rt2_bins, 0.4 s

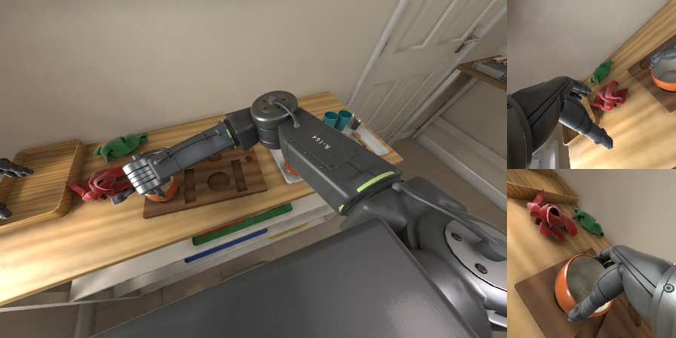R 480 171 947, 5 8 -100, 96 26 7, 81, tips 13 -15 101, 17 92 103, 3 90 106, -11 86 103, -23 84 87. L 432 371 1110, 0 0 -100, -100 0 0, 81, tips 13 10 103, 18 -89 104, 3 -90 105, -11 -90 102, -24 -88 86. Base. Head -20 55. Camera 121 -22 1413, 54 -20 -82, -34 -94 0

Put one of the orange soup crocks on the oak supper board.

0 128 127 128 128 128 128 6 128 128 128 128 128 128 128 128 128 128 128 128 128 128 128 128 128 128 128 128 128 0 128 128 128 128 128 128 128 128 128 128 128 128 128 128 128 128 128 128 128 128
